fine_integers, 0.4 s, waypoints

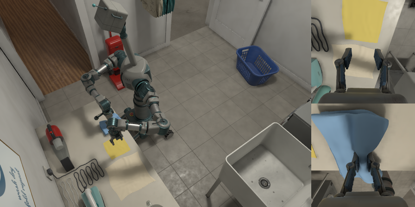R 382 169 799, -1 0 -100, 8 -100 0, 16. L 424 429 924, 1 0 -100, -100 -7 -1, 54. Base. Camera 575 1180 2310, -32 -51 -80, -85 52 0
38186,16932,79910,-31372,-1283,197,1645,42364,42939,92366,-22971,21320,-81,5433,0,0,0

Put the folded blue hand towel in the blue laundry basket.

38220,16437,89077,-31401,448,200,924,42359,42437,92354,-22970,21319,-94,5435,0,-45,-3
